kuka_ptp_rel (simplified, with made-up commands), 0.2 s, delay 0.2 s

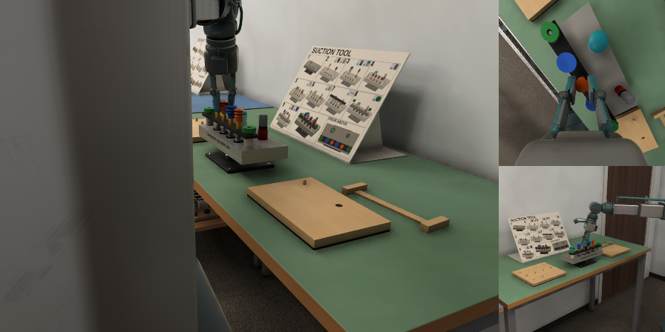R joints 33 93 135 135 2 -77 -9, 717 -425 943, 24 -12 -96, -42 -91 1, 20. Torso joints 638. Base. Camera -201 -140 1109, 89 -34 -32, -35 -94 2

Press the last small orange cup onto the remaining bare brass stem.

PTP_REL {A1 0.00, A2 -0.34, A3 0.2, A4 0.2, A5 0.00, A6 0.30, A7 -0.01}
GRIP(7.1)
